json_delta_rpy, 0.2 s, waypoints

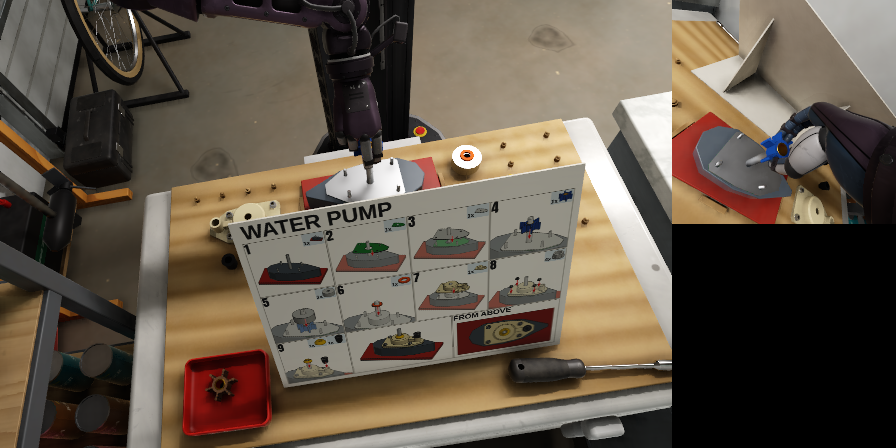R 451 -200 166, 2 -2 -100, 97 -23 2, 26, tips 12 20 104, 19 58 105, 6 59 105, -9 36 47, -19 35 43. Base. Camera 851 -339 737, -46 7 -88, 35 93 -11

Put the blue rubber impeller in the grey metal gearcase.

{"arm": {"position": {"x": 0.0, "y": 0.2, "z": -4.4}, "rotation": {"roll": -0.4, "pitch": 0.3, "yaw": 0.5}, "grip": 0.14, "thumb": {"thumb_x": 1.6, "thumb_y": 11.8, "thumb_z": -2.5}, "index": {"index_x": -0.2, "index_y": -5.2, "index_z": -1.1}, "middle": {"middle_x": -1.0, "middle_y": -5.4, "middle_z": -2.4}, "ring": {"ring_x": -0.2, "ring_y": 0.2, "ring_z": -0.2}, "little": {"little_x": 0.4, "little_y": 0.0, "little_z": -0.1}}, "base": {"forward": 0.0, "left": 0.2, "turn_left": 0.0}}
